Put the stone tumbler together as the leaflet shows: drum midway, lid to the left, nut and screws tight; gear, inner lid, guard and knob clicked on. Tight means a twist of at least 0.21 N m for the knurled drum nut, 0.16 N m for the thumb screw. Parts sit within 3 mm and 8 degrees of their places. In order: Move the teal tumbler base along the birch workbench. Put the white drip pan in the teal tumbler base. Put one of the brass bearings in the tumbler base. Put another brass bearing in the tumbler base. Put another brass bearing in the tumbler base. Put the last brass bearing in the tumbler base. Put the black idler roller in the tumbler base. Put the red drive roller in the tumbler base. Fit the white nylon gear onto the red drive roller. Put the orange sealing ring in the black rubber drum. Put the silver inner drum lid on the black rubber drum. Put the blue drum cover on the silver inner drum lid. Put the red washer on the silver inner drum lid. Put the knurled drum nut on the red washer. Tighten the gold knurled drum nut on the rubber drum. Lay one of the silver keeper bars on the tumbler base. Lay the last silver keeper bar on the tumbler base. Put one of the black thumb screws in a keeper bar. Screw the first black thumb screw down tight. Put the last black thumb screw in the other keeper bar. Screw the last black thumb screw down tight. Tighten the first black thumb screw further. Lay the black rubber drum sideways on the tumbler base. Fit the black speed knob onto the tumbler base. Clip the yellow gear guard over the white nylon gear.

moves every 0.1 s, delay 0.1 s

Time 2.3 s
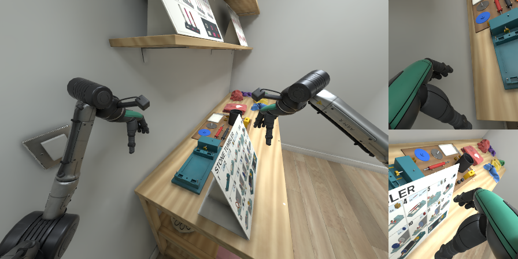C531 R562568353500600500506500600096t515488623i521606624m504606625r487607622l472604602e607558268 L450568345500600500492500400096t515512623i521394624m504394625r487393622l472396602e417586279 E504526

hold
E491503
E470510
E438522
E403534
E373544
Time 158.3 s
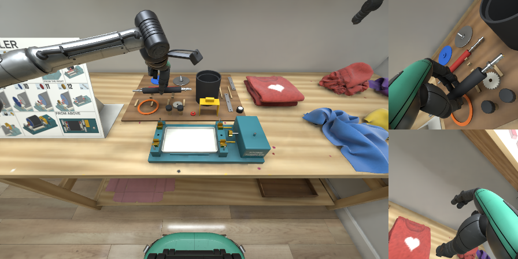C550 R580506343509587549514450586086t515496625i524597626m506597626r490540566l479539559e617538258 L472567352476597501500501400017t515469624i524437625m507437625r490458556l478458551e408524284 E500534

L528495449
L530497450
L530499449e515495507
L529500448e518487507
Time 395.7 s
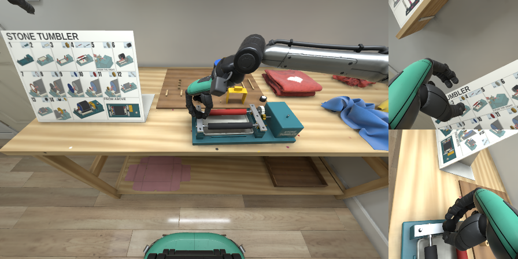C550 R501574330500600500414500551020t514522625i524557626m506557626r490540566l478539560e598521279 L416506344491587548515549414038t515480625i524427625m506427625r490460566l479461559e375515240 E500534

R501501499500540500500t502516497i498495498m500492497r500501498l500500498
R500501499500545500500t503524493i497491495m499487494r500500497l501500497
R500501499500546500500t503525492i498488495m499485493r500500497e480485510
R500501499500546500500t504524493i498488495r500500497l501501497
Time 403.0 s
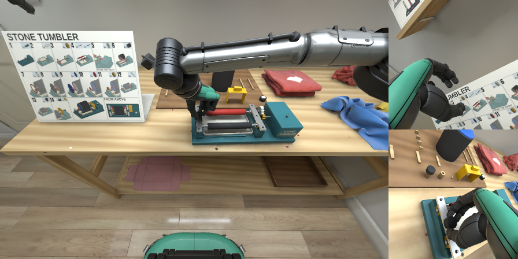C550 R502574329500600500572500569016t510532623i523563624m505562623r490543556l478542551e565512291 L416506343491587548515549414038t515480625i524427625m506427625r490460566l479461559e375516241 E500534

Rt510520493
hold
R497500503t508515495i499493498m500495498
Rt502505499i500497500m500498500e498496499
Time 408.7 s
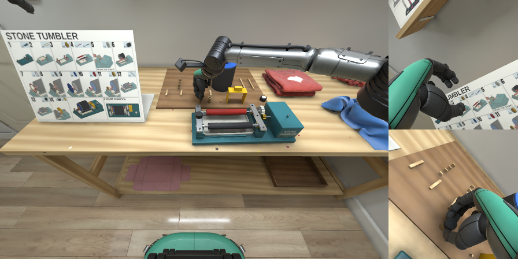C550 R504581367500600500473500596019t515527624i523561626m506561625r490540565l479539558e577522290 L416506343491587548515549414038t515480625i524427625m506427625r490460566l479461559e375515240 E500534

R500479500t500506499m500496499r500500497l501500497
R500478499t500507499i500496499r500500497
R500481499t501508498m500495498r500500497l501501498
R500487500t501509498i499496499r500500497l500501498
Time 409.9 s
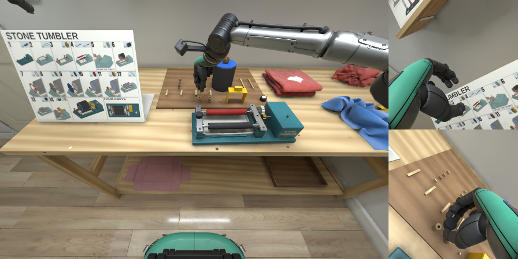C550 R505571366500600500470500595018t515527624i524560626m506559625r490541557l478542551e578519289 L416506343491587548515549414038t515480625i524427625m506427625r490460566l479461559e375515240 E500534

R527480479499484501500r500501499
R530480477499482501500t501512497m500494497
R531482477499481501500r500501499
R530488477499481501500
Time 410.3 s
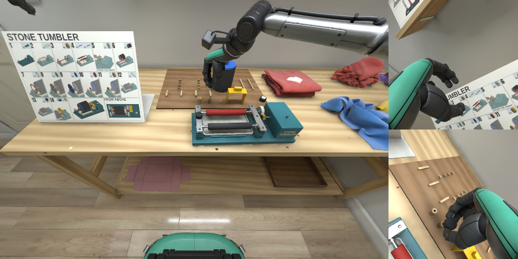C550 R516564359499600500450500586018t515527624i524560625m506559625r490542556l478542551e591517282 L416506344491587548515549414038t515480625i524427625m506427625r490460566l479461559e375516240 E500534

R530495477499481501500
R531499477499481501500
R531500478499481501500
R531500477499481500500
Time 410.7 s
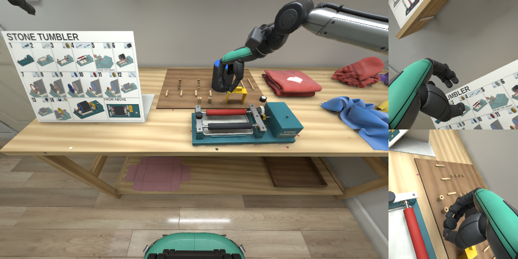C550 R530562349498600499427499568018t515527624i524560625m506559625r490543556l478542551e606522272 L416506344491587548515549414038t515480625i524427625m506427625r490460566l479461559e375516240 E500534

R530500477499480500500
R531500477499480501500e517507481
R531500477499481501500e516505480
R531500477499481501500e514504481
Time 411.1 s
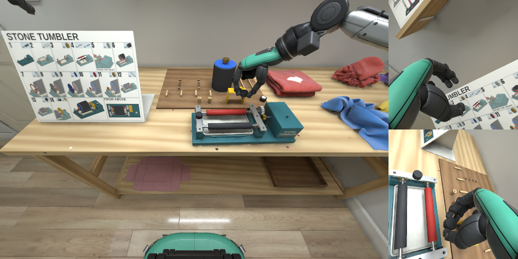C550 R542561339498600498411499546018t515527624i524560625m506559625r490543556l478542551e614525263 L416506343491587548515549414038t515480625i524427625m506427625r490460566l479461559e375515240 E500534

R529501478499482501500
R524506482499485500500
R518512487499488500500
R510516493
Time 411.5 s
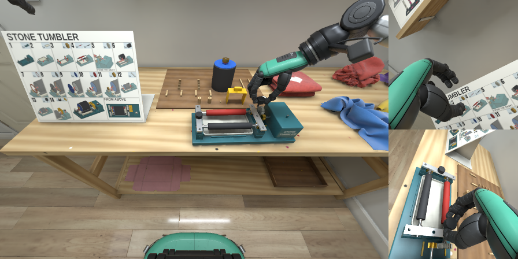C550 R551563333497600497404498528017t515527624i524560625m506559625r490543556l478542551e617527258 L416506344491587548514549414038t515480625i524427625m506427625r490460566l479461559e375516240 E500534

R504514497
R501509499
hold
hold
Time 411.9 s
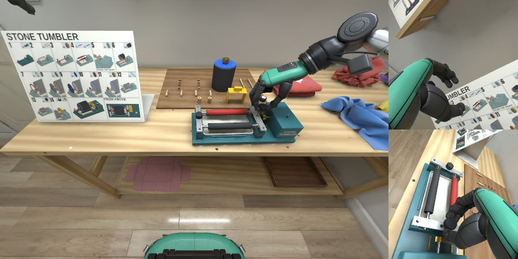C550 R553568331497600497403498524017t515527624i524560625m506559625r490543556l478542551e618529257 L416506344491587548515549414038t515480625i524427625m506427625r490460566l479461559e375516240 E500534

hold
R499501500500499499500
R497503500
R497504500500498499500
R497504500
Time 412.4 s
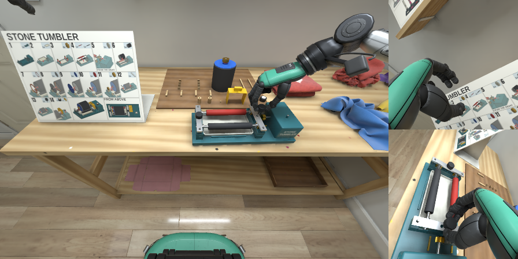C550 R552569331498600496403499523017t515527624i524560625m506559625r490543556l478542551e618529257 L416506344491587548515549414038t515480625i524427625m506427625r490460566l479461559e375515240 E500534

hold
hold
hold
R500501499501500501500
R500503499
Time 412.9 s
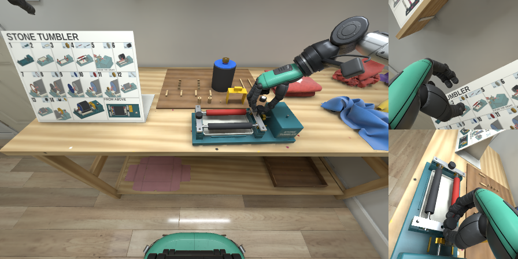C550 R552570331499600496402499522017t515527624i524560625m506559625r490543556l478542551e617529258 L416506344491587548515549414038t515480625i524427625m506427625r490460566l479461559e375515240 E500534

R500504499
R500504499
R501506499
R501507500
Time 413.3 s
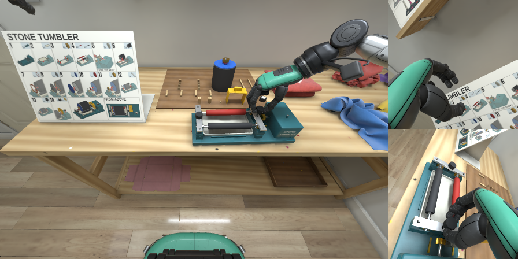C550 R552570331498600498402498522017t515527624i524560625m506559625r490543556l478542551e618530258 L416506344491587548515549414038t515480625i524427625m506427625r490460566l479461559e375516240 E500534

hold
Rt500513497m500496499
hold
hold
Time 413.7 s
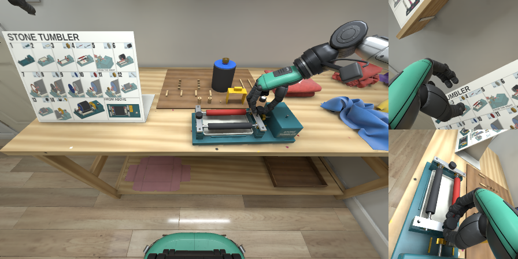C550 R552571331497600498402498522017t515527624i524559625m506559624r490543556l478542551e618530258 L416506344491587548515549414038t515480625i524427625m506427625r490460566l479461559e375516241 E500534

R500504500
R501502500
R501500500
R501499500
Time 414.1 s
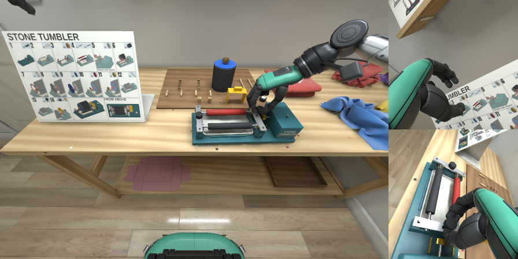C550 R552570331498600498402498522017t515527624i524560625m506559625r490543556l478542551e618530257 L416506344491587548515549414038t515480625i524427625m506427625r490460566l479461559e375516240 E500534

R501499500
R502500500
R502502500
R501503499
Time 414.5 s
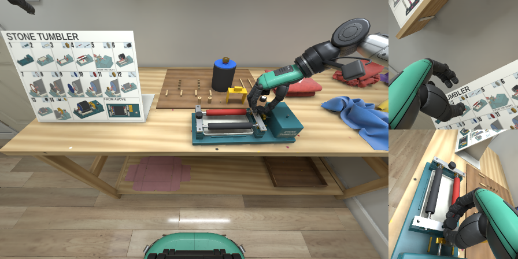C550 R552570331498600497402498522017t515528624i524560625m506560625r490543556l478542551e618530257 L416506344491587548515549414038t515480625i524427625m506427625r490460566l479461559e375515240 E500534

R500504499
R500505500
hold
hold
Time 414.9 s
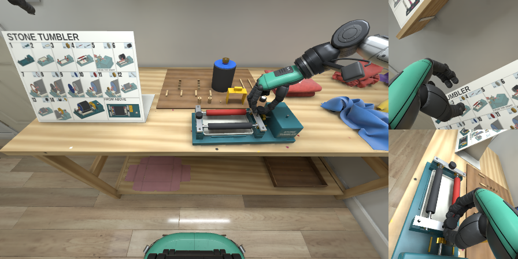C550 R552570331497600498402498522017t515528624i524560625m506559625r490543556l478542551e618530257 L416506344491587548515549414038t515480625i524427625m506427625r490460566l479461559e375516240 E500534

hold
R501502500
R501500500
R501499500497500500500
R500499500496500500500
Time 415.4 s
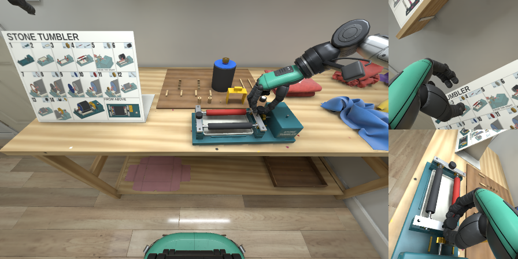C550 R552570331498600497402498522017t515528624i524560625m506560625r490543556l478542551e618530258 L416506344491587548515549414038t515480625i524427625m506427625r490460566l479461559e375516240 E500534

R500501500497500500500
R500503499
R500503499
R500503500
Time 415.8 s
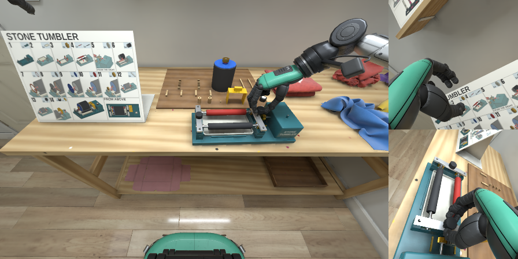C550 R552571331498600493402499522017t515528624i524560625m506560625r490543556l478542551e617530258 L416506344491587548515549414038t515480625i524427625m506427625r490460566l479461559e375515240 E500534

hold
hold
hold
R499501499
R499503499
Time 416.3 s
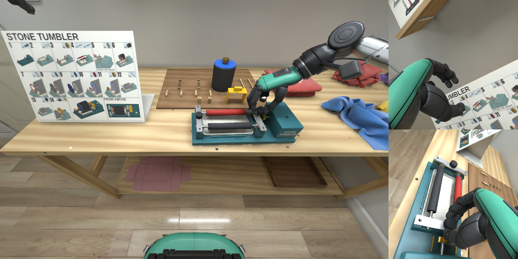C550 R552571331498600493402499522017t515528624i524560625m506560625r490543556l478542551e617530258 L416506344491587548515549414038t515480625i524427625m506427625r490460566l479461559e375515240 E500534

R500505500
R500505500
R500505500
R500504500
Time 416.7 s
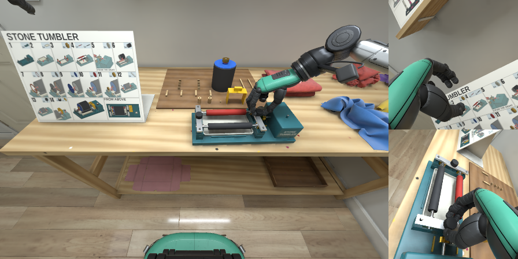C550 R552573331498600493402499522017t515528624i524560625m506560625r490543556l478542551e617531258 L416506344491587548515549414038t515480625i524427625m506427625r490460566l479461559e375515240 E500534

hold
hold
R499500498503500498500i499494498m499493497
R498500498506502497500t502514496i499493498
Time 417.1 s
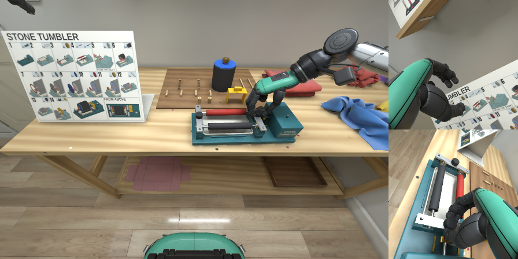C550 R552574331498600494402499522017t515528624i524560625m506560625r490543556l478542551e617531258 L416506344491587548515549414038t515480625i524427625m506427625r490460566l479461559e375516240 E500534

R498500498505512497500
R499500499502524499500t502515496e509495483
R499500499501537500500
R500500499500546500500t505516496i499496499m500491497
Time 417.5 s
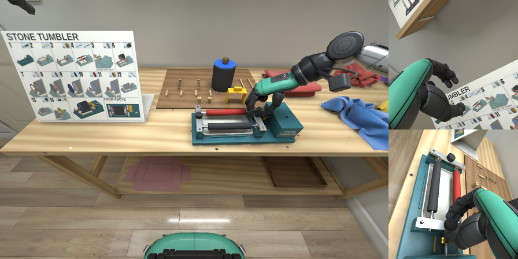C550 R552574331501600499410501543018t512527624i524558625m506561626r490543556l478542551e621530252 L416506344491587548515549414038t515480625i524427625m506427625r490460566l479461559e375516240 E500534

R500500500500551500500
R501501501500552500500t504515496i499496498
R503501502500553499500
R505501502500556499500t500512497i500498500e491492518
